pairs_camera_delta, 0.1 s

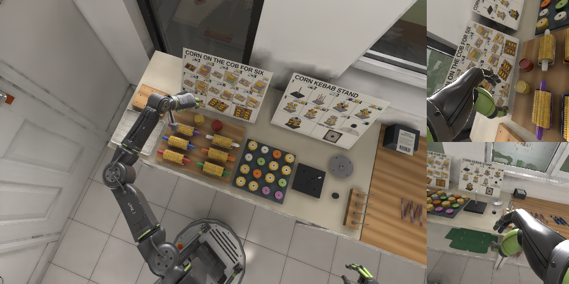R 515 504 883, -33 -14 93, 49 -87 5, 28, tips 15 25 124, 23 68 125, 6 68 125, -10 40 66, -21 39 59. L -117 -154 1060, -8 9 99, -91 40 -11, 60, tips 15 -9 124, 24 -84 125, 6 -85 125, -10 -40 66, -22 -39 59. Base. Camera 1159, 0 -26 -96

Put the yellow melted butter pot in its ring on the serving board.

done
